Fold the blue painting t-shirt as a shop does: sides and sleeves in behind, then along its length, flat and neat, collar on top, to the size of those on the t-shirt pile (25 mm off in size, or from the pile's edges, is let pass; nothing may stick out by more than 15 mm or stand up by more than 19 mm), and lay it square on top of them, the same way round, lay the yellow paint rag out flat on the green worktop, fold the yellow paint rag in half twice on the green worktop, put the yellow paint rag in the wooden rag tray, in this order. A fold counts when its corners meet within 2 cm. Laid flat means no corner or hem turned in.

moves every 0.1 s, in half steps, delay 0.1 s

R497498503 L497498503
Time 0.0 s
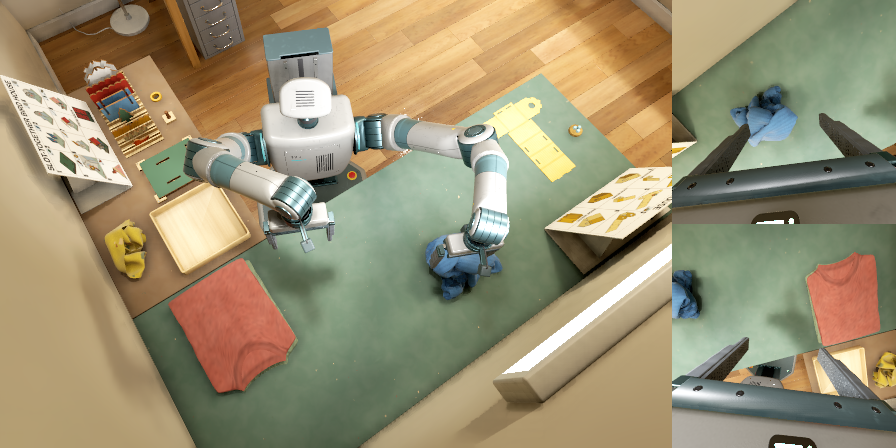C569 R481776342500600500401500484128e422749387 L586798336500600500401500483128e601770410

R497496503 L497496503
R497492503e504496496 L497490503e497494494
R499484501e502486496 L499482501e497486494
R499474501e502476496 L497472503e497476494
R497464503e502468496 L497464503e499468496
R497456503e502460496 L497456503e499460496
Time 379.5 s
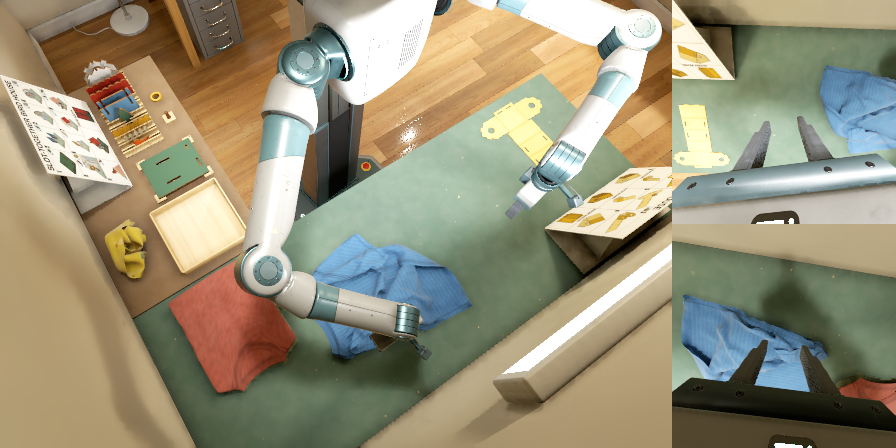C569 R540823288500600500417500445061e465720309 L628787371500600500428500430050e670704444

hold
hold
hold
hold
hold
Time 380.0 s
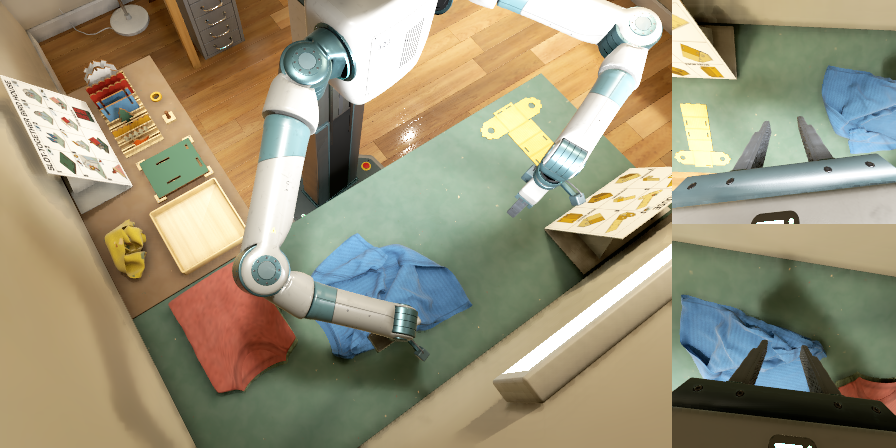C569 R539823288500600500416500445061e464719310 L629787372500600500428500430050e670704444

hold
R500496503 L500500503
Re504506499 L500504503e497508497
L500512503
R500496503e501512499 L500518503e499524499
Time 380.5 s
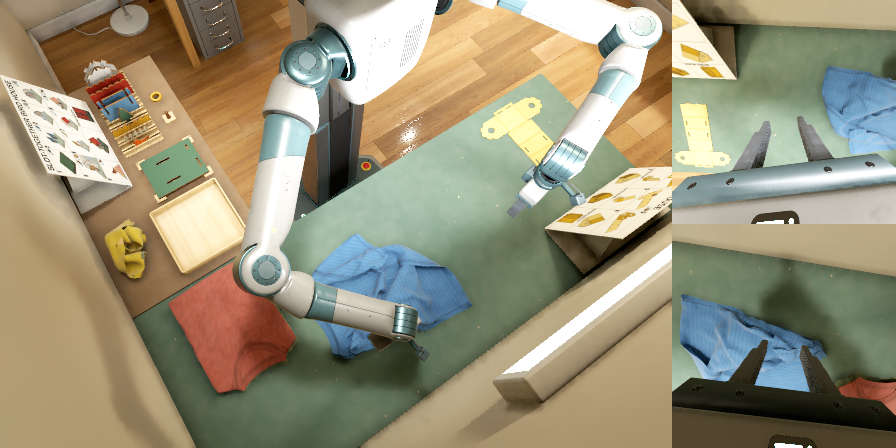C569 R539823288500600500416500445061e464720310 L629788372500600500428500430050e670705444

Re500516497 L500524503e499530499
Re497522497 L500532506e499538499
Re497524497 L501536504e499540499
Re496526498 L500540503e499544499
Re496528498 L500544503e497548497
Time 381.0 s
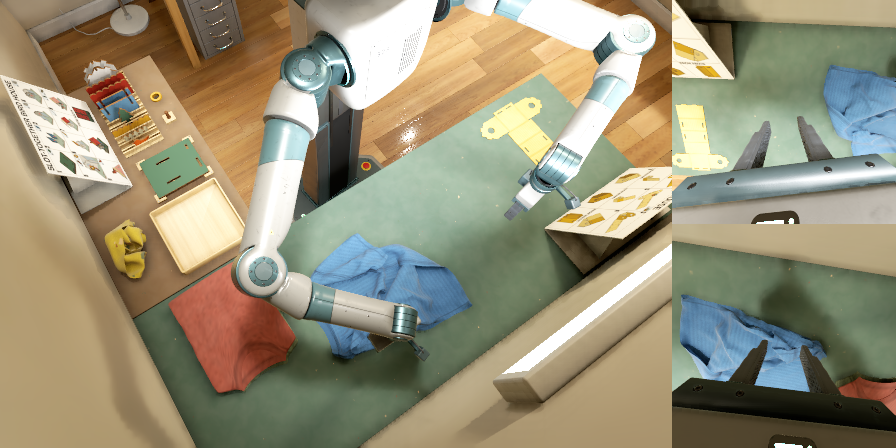C569 R539823288500600500417500445061e462724309 L629794372500600500428500430050e670712445

Re496530498 L498548504e497552497
Re497530497 L500550503e497554497
Re497530497 L500552503e497556497
Re497532497 L500552503e497558497
Re496534498 L500552503e499558499
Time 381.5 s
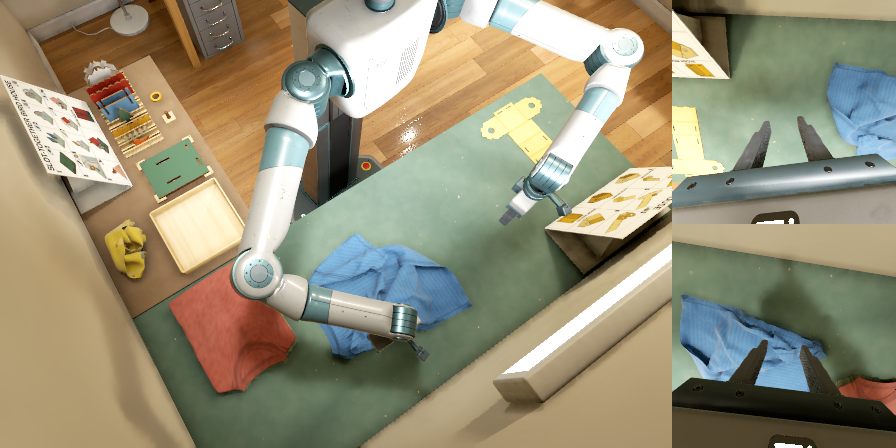C569 R539823288500600500417500445061e460730309 L629806372500600500428500430050e670723444

Re499534499 L500550503e499556499
Re499532499 L500548503e499552499
Re501530499 L500544503e499546496
Re501528499 L500540503e499544499
Re503524497 L500534503e499538499
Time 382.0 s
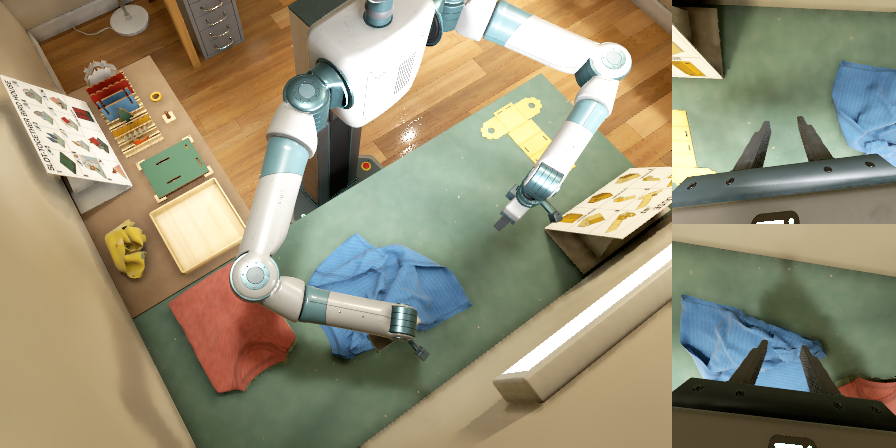C569 R539823288500600500416500445061e458736309 L629816372500600500428500430050e670734444

L500528503
R500500503e504516499 L501522504e499526496
R500498503 L500514503
hold
hold
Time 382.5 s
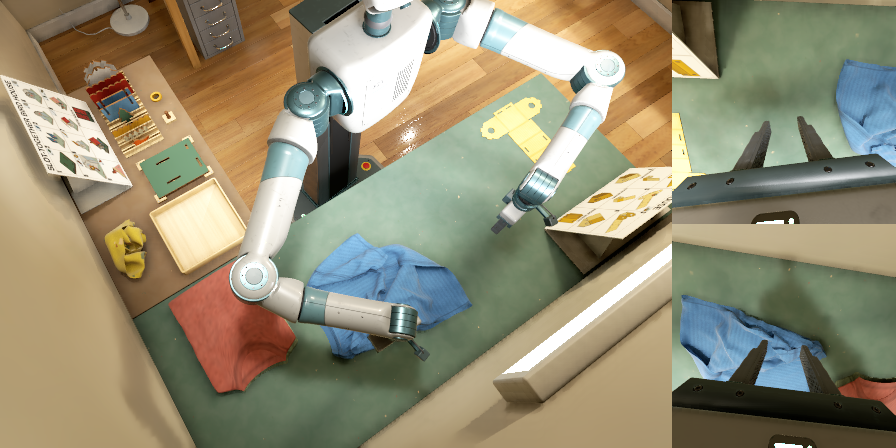C569 R539823288500600500417500445061e458739309 L629822372500600500428500430050e670738444

L500500503
hold
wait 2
R498500504 L499502499
R496502504500500500503 L495506491500502500500
R493506507 L489512477
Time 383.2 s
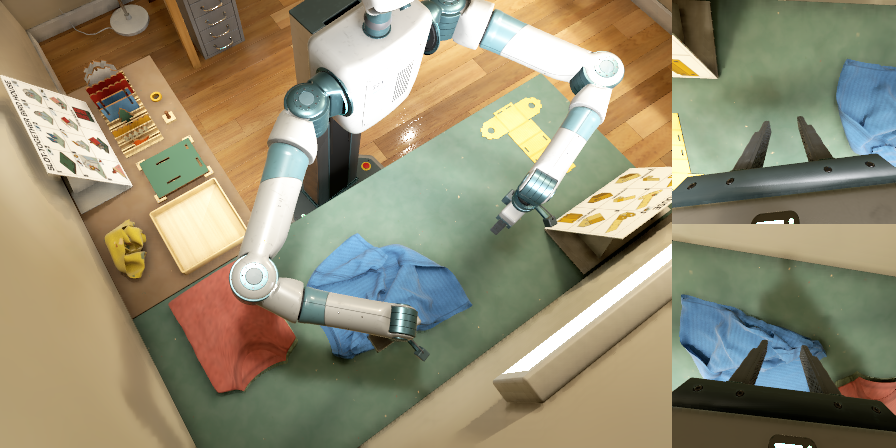C569 R539823288500600500416500445063e458739309 L628823371500600500428500430050e670739444

R490510507500500500494 L484518463500504500500
R486516508 L478526444500506500500
R481522509 L473532433500508500500
R478524509 L470536427499508499500
R477524511 L469538425497508500500
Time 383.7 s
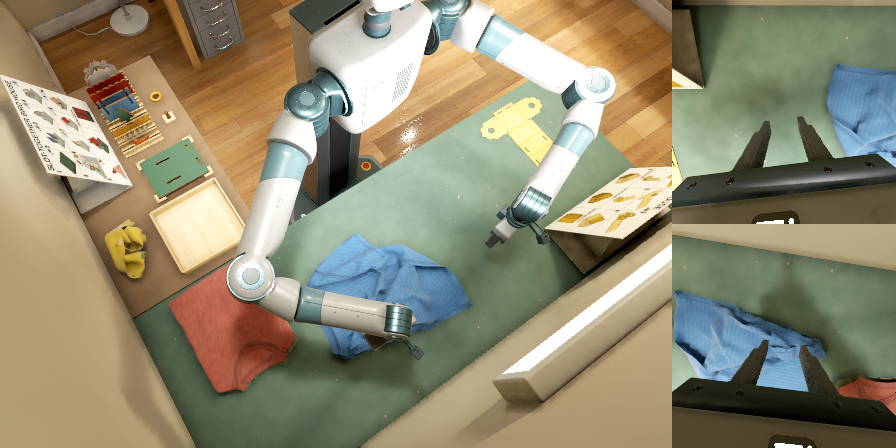C569 R536827289500600500416500445057e455741310 L624828359500600501425500434050e663743432

R478522512 L467540424497510500500
R478524512500500500496 L469540422497510500500
R478524512 L467542421499510499500
R478524512 L470540421499508499500
R478522512 L470538418499508499500
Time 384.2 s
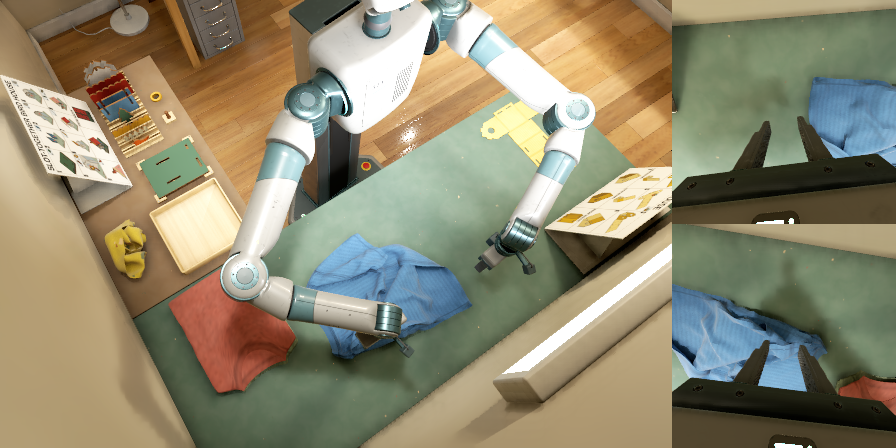C569 R531833291500600500416500445053e451743311 L617838342500600501421500439050e650750417

R477522513 L470538418497508500500
R478522512 L473536421497508500500
R480520511500500500497 L474534428497508500500
R484516509500500500507 L478528441
R487512509 L482522454496506498500
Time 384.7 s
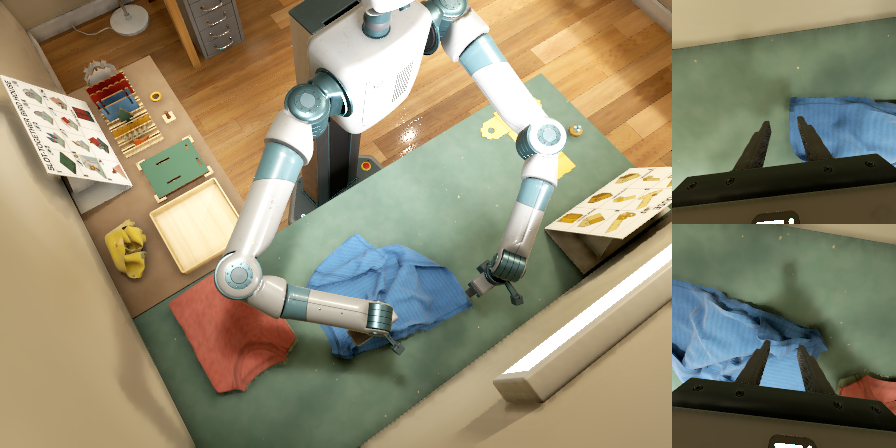C569 R527838293500600500416500445050e448744313 L611846325499600501417500444050e633756405

R491508508 L488514470
R494504505 L494508481
hold
L499502499500500500500
R500498503
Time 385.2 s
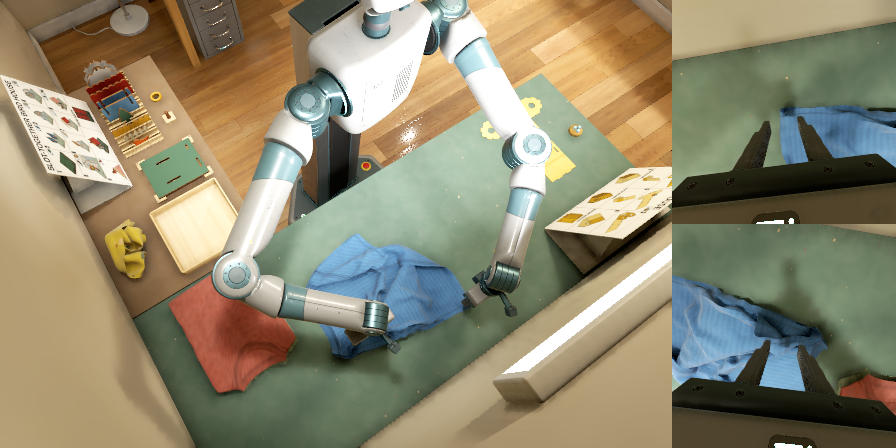C569 R525839293500600500416500445050e447745313 L609848320500600500416500445050e627758401

L498498504
hold
hold
R497510503493500510497 L498510504499500499497
R494524503487500521495 L497524506500500500494
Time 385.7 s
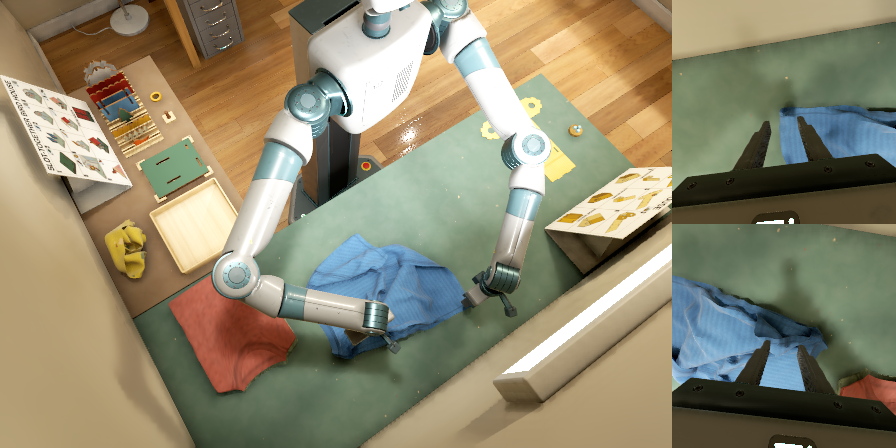C569 R525840293499600500416499445047e447745313 L609848320500600500416500445048e626759401

R494534503482500528500 L493536507500500500500
R496538501481500526500 L494538505
R496536501485500519500 L496534504
R497534503 L498530504
R497530503 L498526504
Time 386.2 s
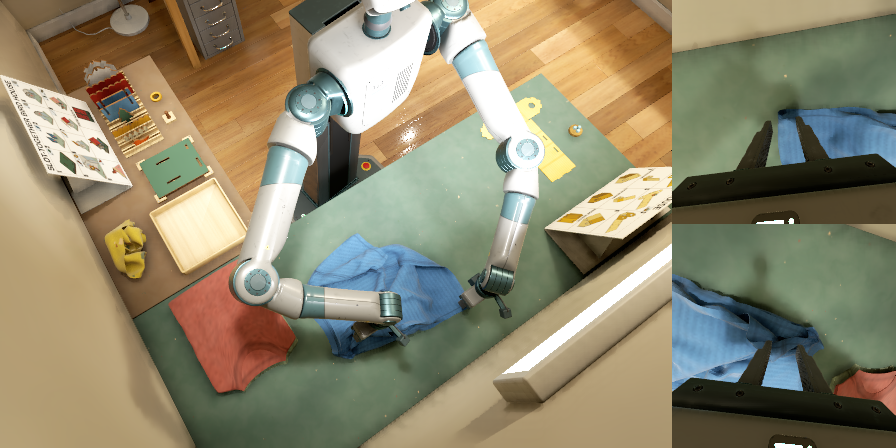C569 R524848293483598489418480446045e457749310 L608857321500600500416500445044e623763401

R499528501 L498522504
R500524503 L498520504
R500520503 L500518503
R500516503 L500516503
R497514503e510504499 L500514503
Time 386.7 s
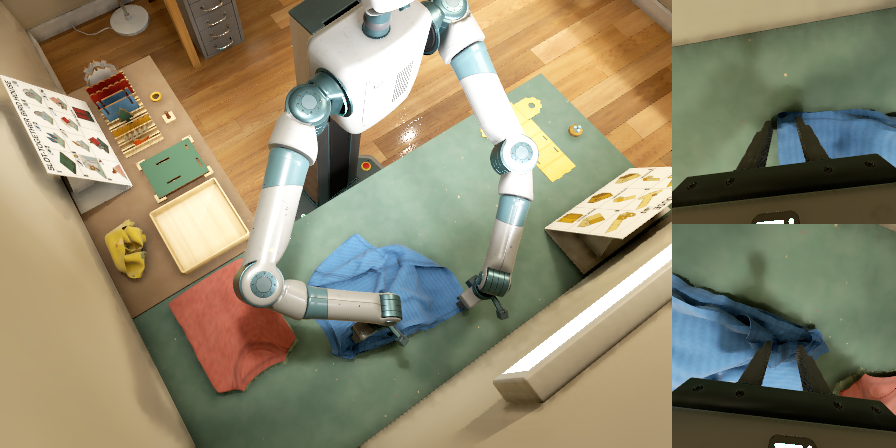C569 R524854293483598489418479446045e459752310 L608862321500600500416500445044e621766401

R497510503 L500508503
R500504503500500500493 L500504503500500500494
hold
R500498503500500500490 L499502501500500500494
R500498503 L497502500
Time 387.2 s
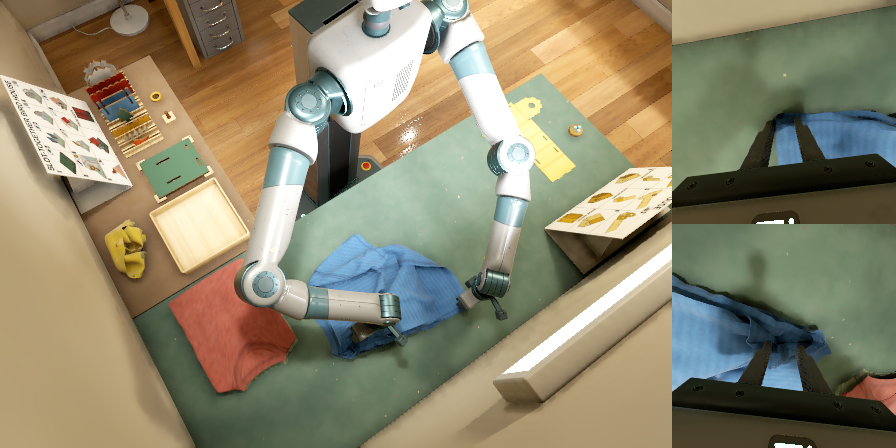C569 R524855293483598489418479446045e459752310 L608862320500600500416500445032e620767401

L494502500499500499493
L494502500
R501498501500500500490 L494500500500500500494
R501498501500500500490 L494500500
R500498503500500500490 L494502500500500500494
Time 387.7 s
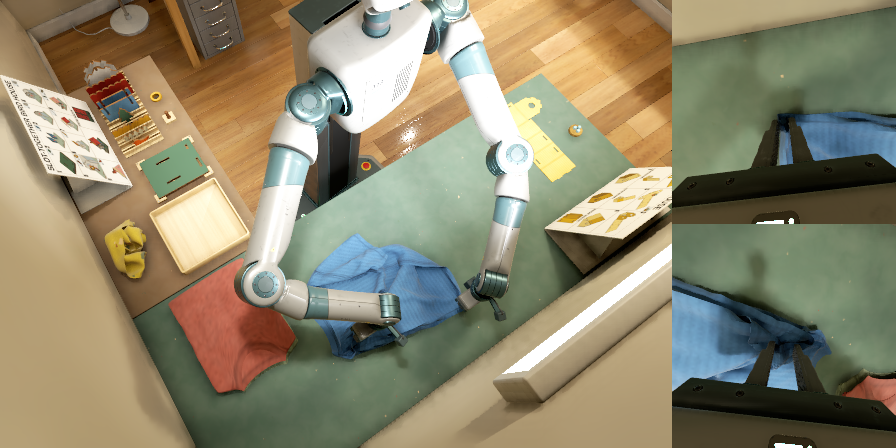C569 R524855293483598489418479446026e459752310 L607862319500600500416500445019e618767400

R500498503500500500488 L492502500
R500498503500500500485 L492502500500500500496
L492502500
R500498503500500500495 L493502501500500500495
L493502501
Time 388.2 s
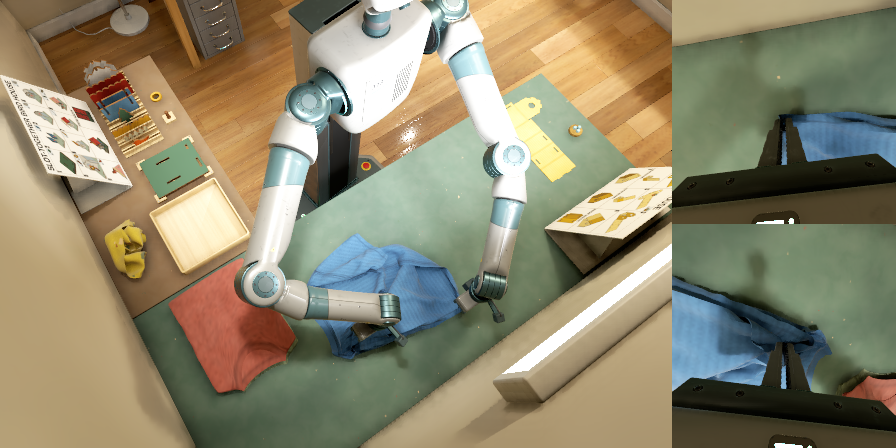C569 R524855293483598489418480446003e459752310 L606862318500600500416500445003e616767399

L493502501
hold
R501494501 L496498504
R504476502502498496500 L495478510500498500500
R510454505506496492500 L495456515500496500500
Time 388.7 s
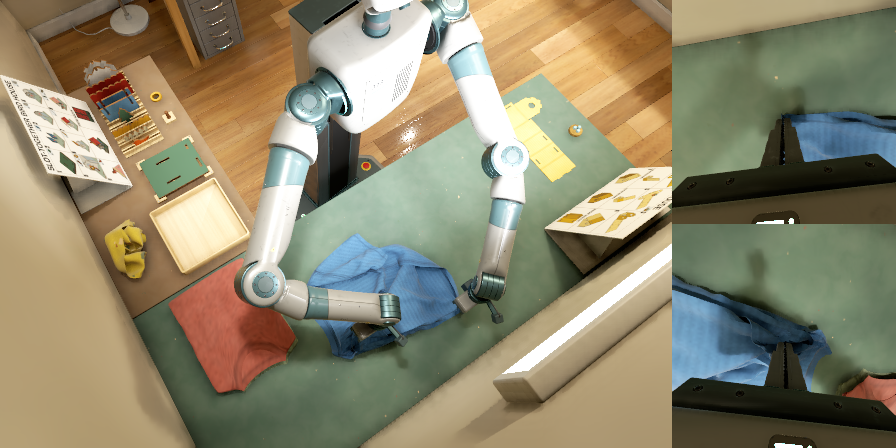C569 R524855293483598489418480446003e459751310 L605862318500600500416500445003e616767399

R513436505508494488500 L496436520500494500500
R517430506508494488500 L496430523500494500500
R517430506508494488500 L495430521501494501500
R515436505509494489500 L495436518501494501500
R511454503 L498454513
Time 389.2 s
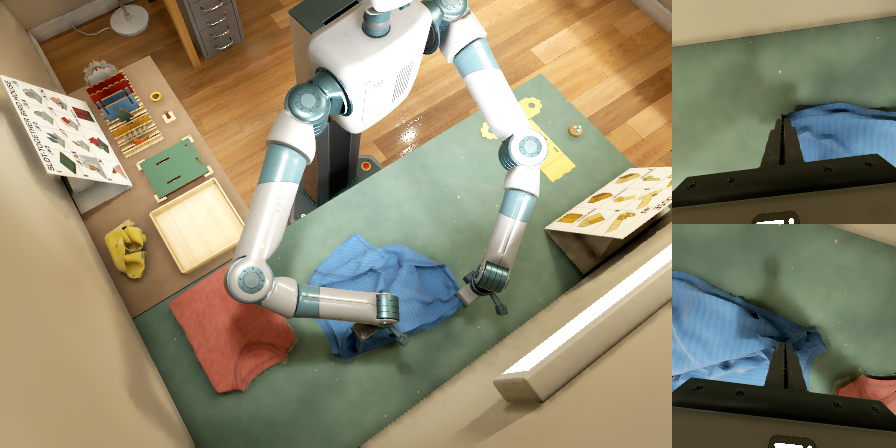C569 R527841294493600494419490442003e453746311 L604848322501600500419500441003e626758401

R506476503504498496500
L500492506
hold
R500498503
hold
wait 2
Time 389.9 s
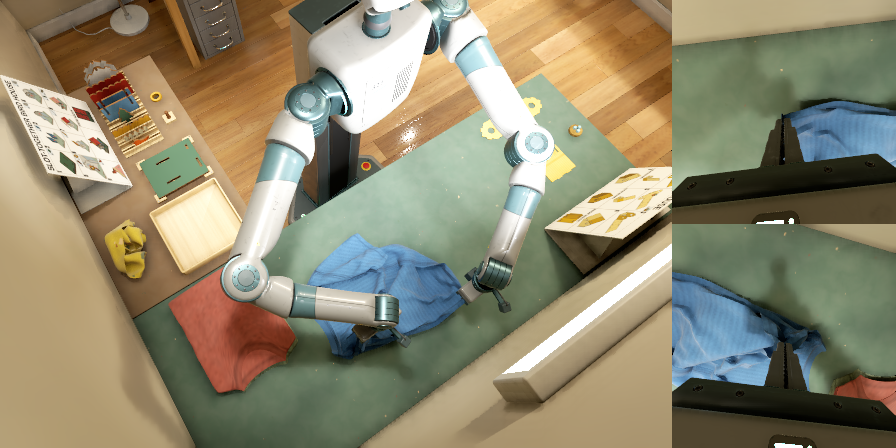C569 R528838294495600496420493441003e452745311 L604846322500600500419500441003e628756402

L501496504
hold
hold
L501498504
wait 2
R501494501 L500494506
R506490500500498500500 L497488508500498500500
R510482499501496499500 L492480515500496500500
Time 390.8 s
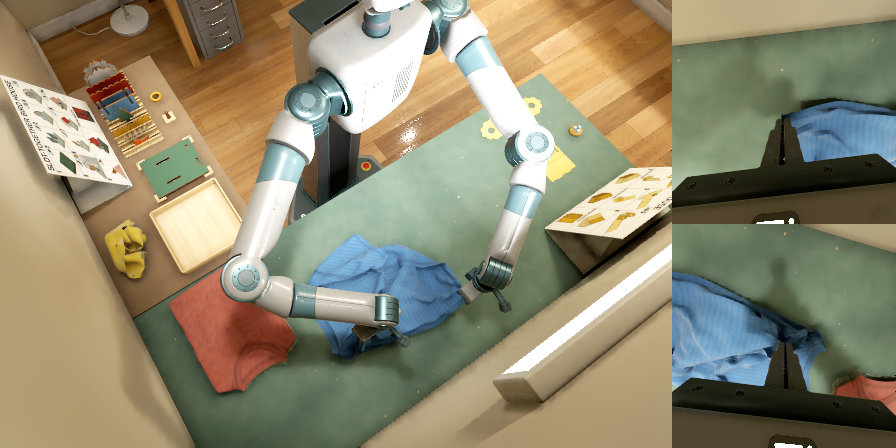C569 R528838294494600496420493441003e452745311 L604845323500600500419500441003e629756402

R514474498501494499500 L487474521500494500500
R519462494501492499500e516482493 L481464529500492500500
R524454491501490499500 L478454535500488500500
R530444488501486499500 L474442543500486500500
R537436487503484497500 L471434551501484501500
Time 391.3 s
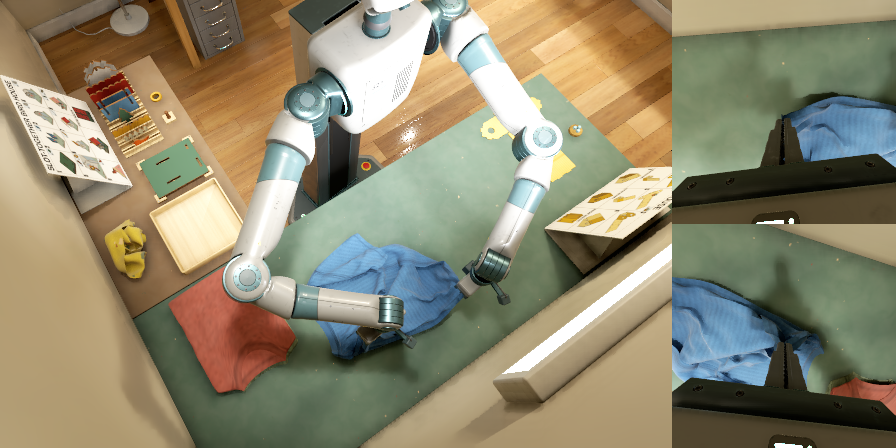C569 R532832292496600497423495436003e454741310 L601838327501600499423500436003e634751405

R544424486503480497500 L465422560501482501500
R549418482503480497500 L460412565501478501500
R550414481502478496500 L457406568501478501500
R550418483503478497500 L454408571501478501500
R554424491502476496500 L452416572501476501500
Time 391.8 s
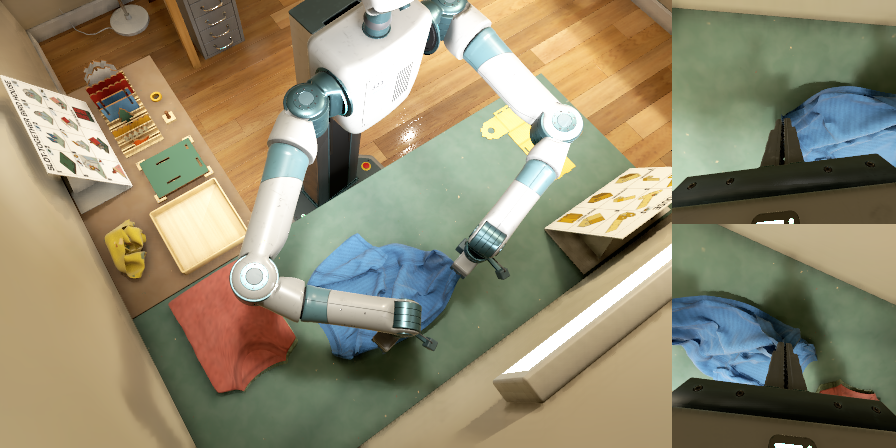C569 R541816288498600499433498426003e461736308 L593821340501600499433500426003e642740409

R561430498501476499500e558470489 L449424575501476501500e511474506
R570440508497474500500e546478493 L449432580501474501500e514460512
R579448517496474501500e577470491 L448438582501474501500
R583454524494474503500 L448444584501474501500
R585456530494474503500 L445450584501474501500
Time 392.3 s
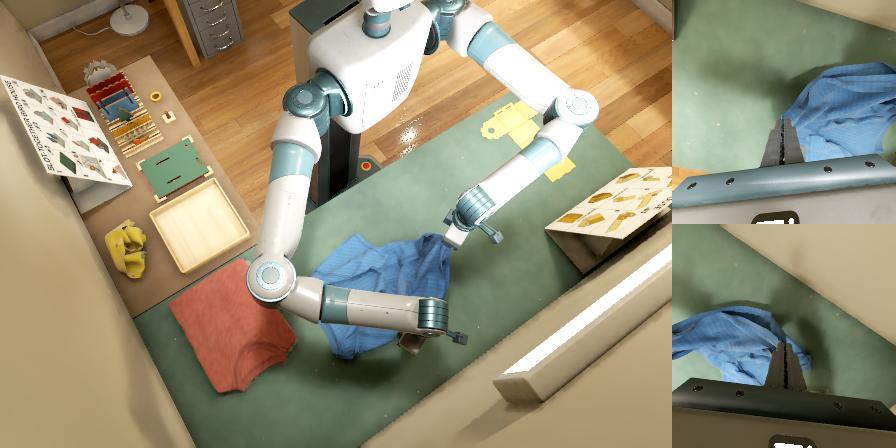C569 R556803288500600498448498414003e475730306 L582806356501600499448499415003e646731412

R584456531494474503500 L445450582501472501500
R581460531496474501500 L445452582503472500500e494462497
R581462531496472501500 L446452583503472500500
R582462533496474501500 L449452583501474501500
R587464534494474503500 L450456585501474501500
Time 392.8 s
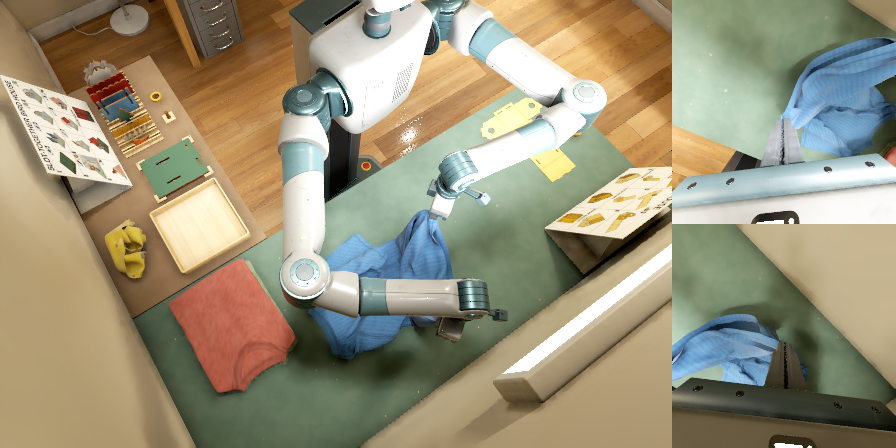C569 R574794294498600495466494406003e492725306 L570796373501600499466499406003e645723412

R588468536493474501500 L453460582501474501500
R588476536490472501500 L459470579504474502500
R585488538490474501500 L465482577508474500500
R582496544489474500500 L471492571508474500500
R579502547489476500500 L474498566508476500500e489488494
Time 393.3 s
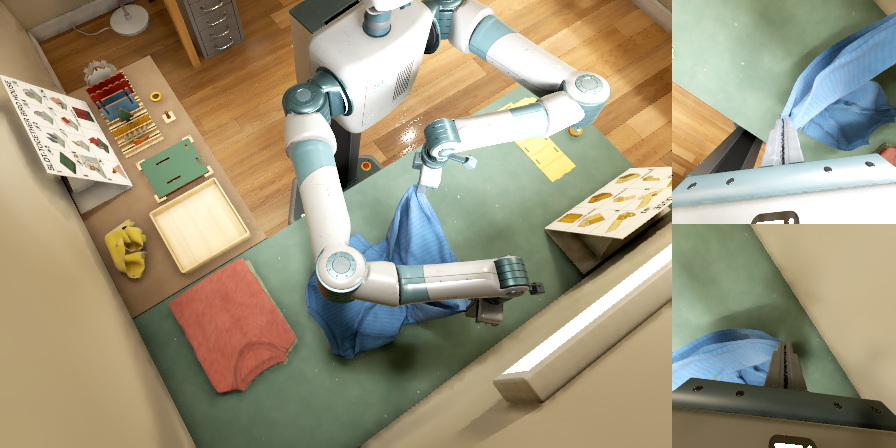C569 R592789301498599489485489402003e510723310 L561789389500600501485501401003e642717411

R573504544489478500500 L477502560508478500500
R565502540490482501500 L478502556507482499500
R555502533492484500500 L481504550506484500500
R547502527494486500500e549498520 L484502542506486500500
R539502524494488500500 L488502534504488502500
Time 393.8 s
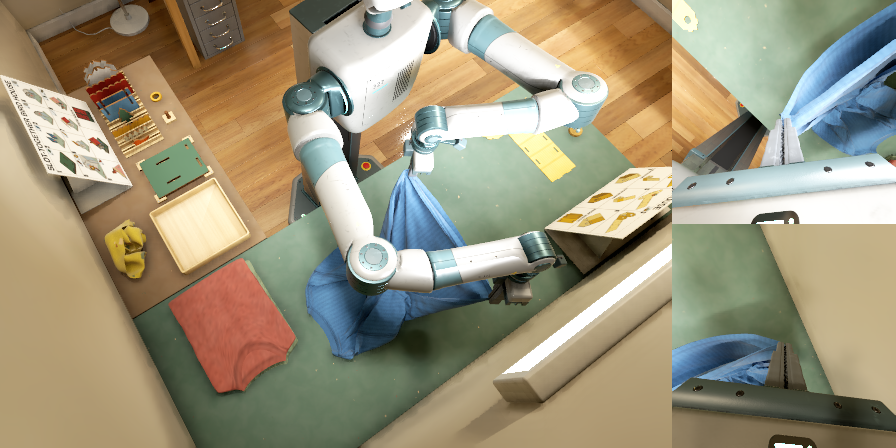C569 R607790309500598482500482402003e523722314 L557790401500600506500506400003e639715409

R532500520494490500500 L489502527503492500500
R523498516 L492500521503494500500
R514496512 L495500515
R507496507499498499500 L497500508
hold
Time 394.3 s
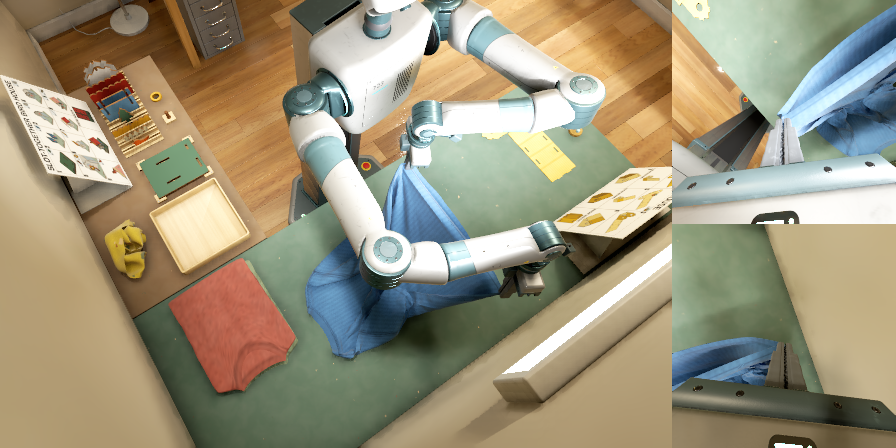C569 R613791312501598479505479402003e527722316 L555791405500600508505508400003e638716408

L498500504
hold
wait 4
R501502504 L501500504500498500500
R505506506 L504504507
R512512510497498500500 L509512513
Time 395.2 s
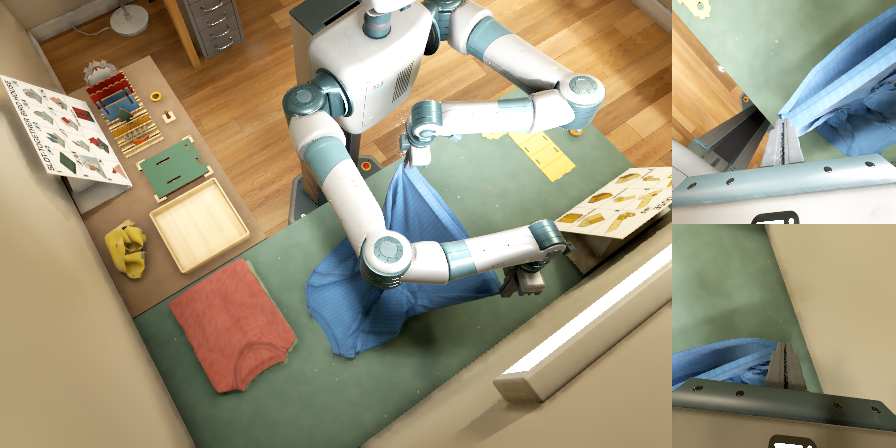C569 R613791312502598479506479402003e528722316 L555791406500600508506508401003e639716409

R519518515 L515520516501498501500
R528528521496496501500 L523530522503496500500
R536536527494496500500 L529538528503496500500
R546544531493494498500 L536546532503494500500
R551550534493492498500 L543552537504494502500
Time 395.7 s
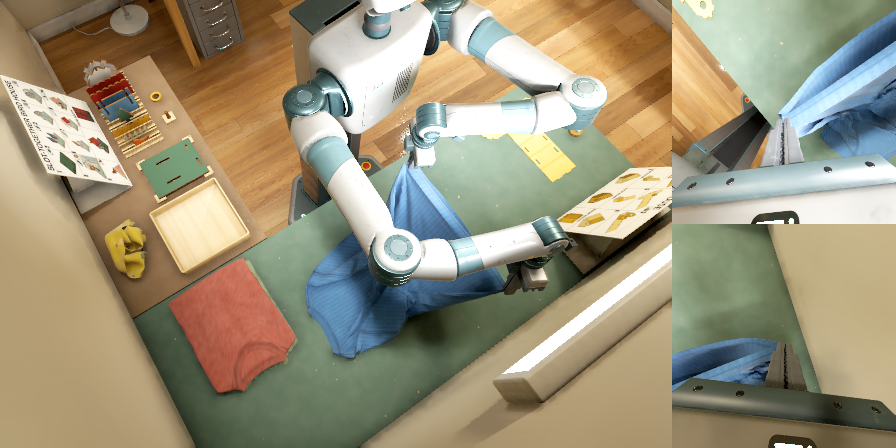C569 R619798316502597476508476403002e534726319 L561798410499600510508510401003e644722412

R555556536493492498500 L548558540504492502500e552546544
R558560536493492498500 L552562541506492500500
R560564537492492497500 L554564543
R557572540492492497500 L551568543506494500500
R555576536492492497500e561546545 L548572543503492500500
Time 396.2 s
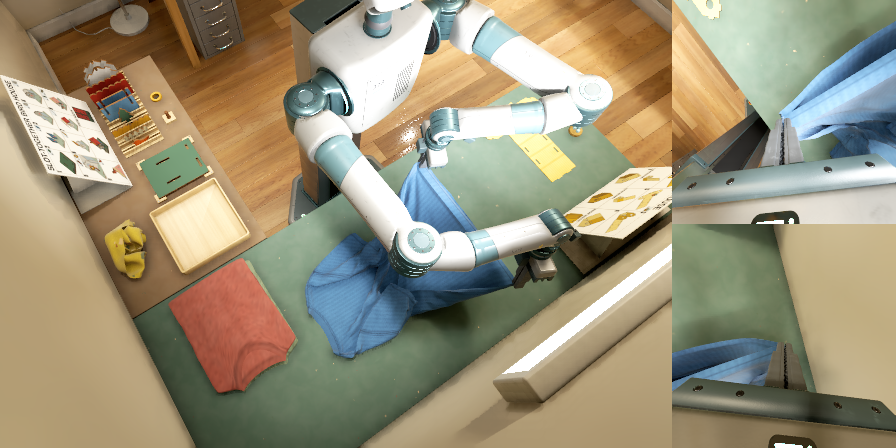C569 R632811324504596472513472405002e547734326 L572812418498599513513513402003e655732421

R553580533492492497500 L547578541503492500500
R550582530492492497500 L547584538503492500500
R547584530492492497500 L545588537503494500500
R547584530492492497500 L544590536503494500500
R547582530492492497500 L543588537503492500500e533560570
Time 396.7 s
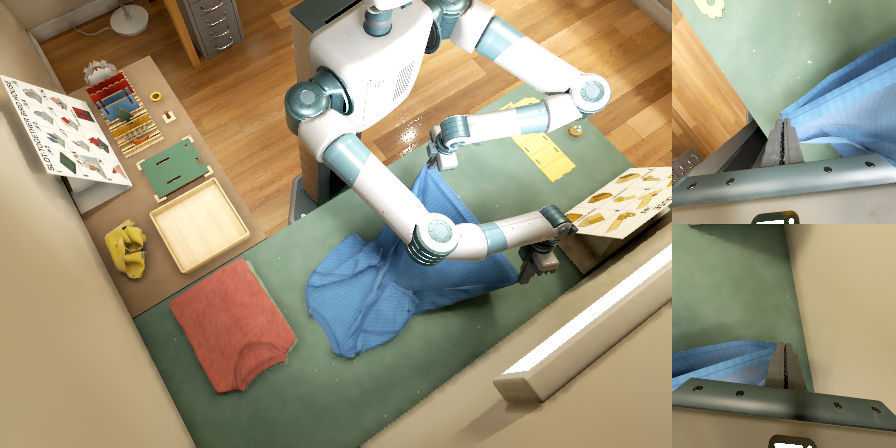C569 R643830330506594467518467407002e558745336 L582830426497599515519515403003e664748435

R546578528492494497500 L541584535503492500500
R543574526492494497500e547552563 L540578534503494500500
R539566524492496497500 L537568531
R533558521 L534562528
R526550519494498497500 L529552522
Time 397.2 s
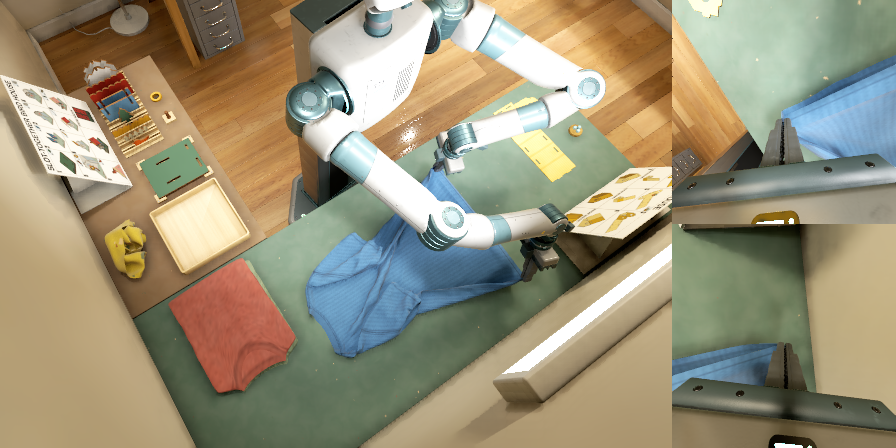C569 R653846336508592463521462410002e567756348 L591847433496599516522517404003e670758449

R522544515 L523544516
R518538513 L518536513
R515534513497500497500 L515530510
R511526512 L512524510
R510518507496500498500 L508520509
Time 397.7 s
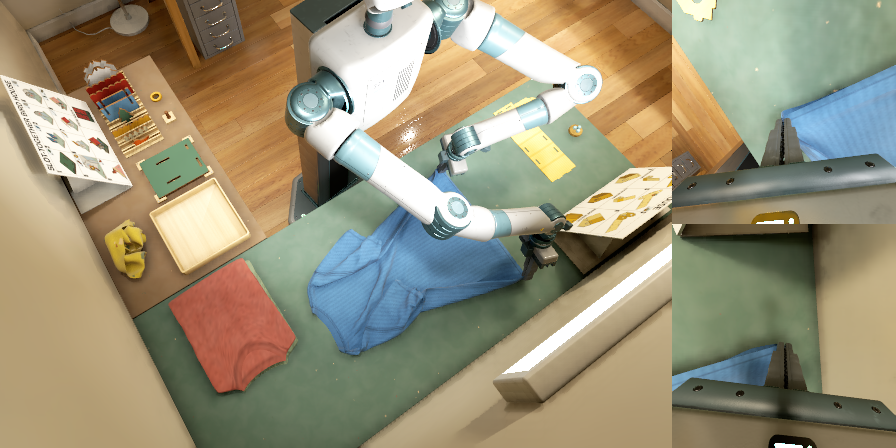C569 R657855339509592461521460411002e571763357 L596855435496599516522517404003e672762456

R507512504 L504514504
R503506503 L501508501
R500502500
hold
L497498500
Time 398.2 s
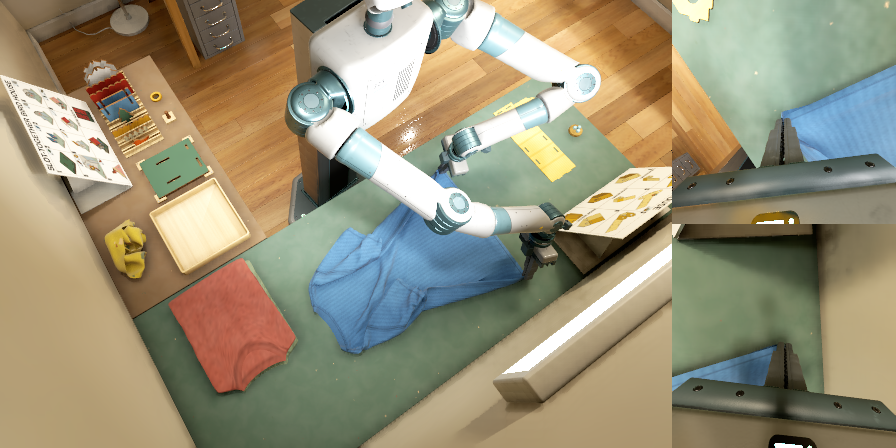C569 R658857340509591460521459411002e572764360 L597857436496599516522517404003e672763458

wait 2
R496502501
R496506501
R496510498
R497510497500500500515
R497506497500500500507
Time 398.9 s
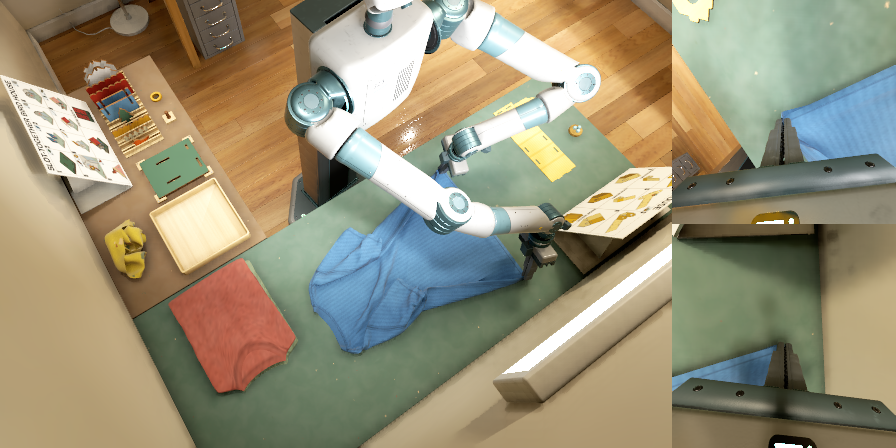C569 R658859339509591460521459411011e573766361 L597857436496599516522517404003e672763458

R497502497500500500505
R497502497
R497500491500500500514
R499498490
R500492489
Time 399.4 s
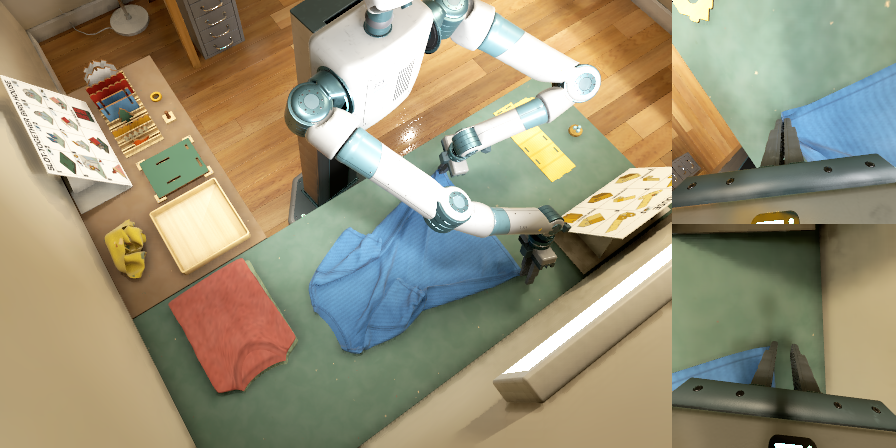C569 R659860338509591460521459411024e573766362 L597857436496599517522517404003e672763458

R500488489
R502480487499500499504
R499474487
R493466490500500500503
R480458496504496502500
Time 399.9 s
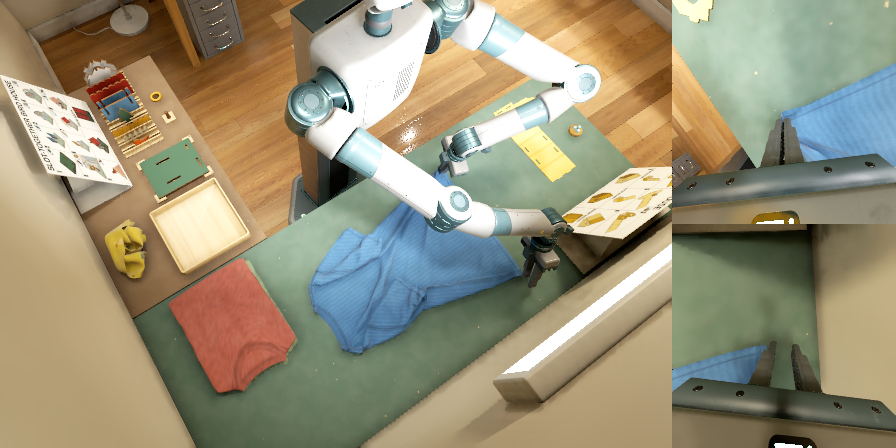C569 R660856336509591460521459411031e573764360 L597857436496599517522517404003e672763458

R469448507508490503503e474456437
R457436515511486503500 Le502494496
R450430519514486503503
R444426522515486505500
R443426521514486506503
